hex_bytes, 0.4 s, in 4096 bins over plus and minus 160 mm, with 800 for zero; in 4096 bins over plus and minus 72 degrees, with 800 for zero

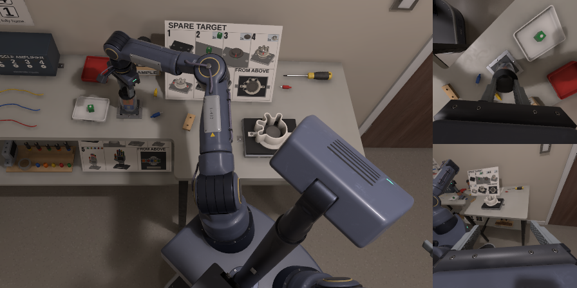R 651 894 250, -34 46 82, 94 11 33, 110. L -222 1121 824, 0 100 0, -73 0 68, 35. Base. Camera 1236, 8 87 48, 100 -9 0

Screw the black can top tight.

8008008008008008000007FB804801800802D3FFF8800800800
